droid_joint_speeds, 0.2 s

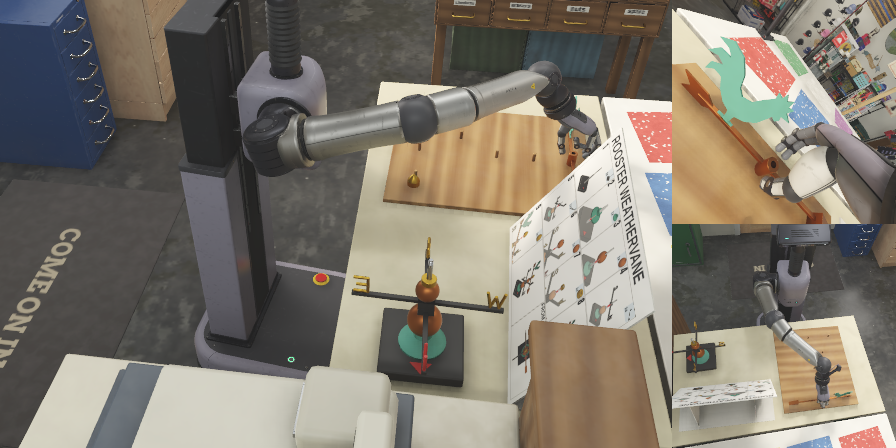R joints 107 -4 71 45 -90 -62 49, 657 101 848, 0 0 -100, 100 8 0, 34, tips 13 16 105, 20 63 105, 5 62 105, -8 34 56. Torso joints 573. Base. Camera 486 -1252 1799, -19 71 -67, 97 25 -1

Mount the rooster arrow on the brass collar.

[-0.02, -0.02, -0.03, -0.01, 0.00, 0.03, 0.01, 0.58, 0.000, 0.000, 0.000, 0.000, 0.000, 0.000, 0.000, 0.000, 0.000, 0.000, 0.000, 0.000, 0.000, 0.000, 0.000, 0.00]
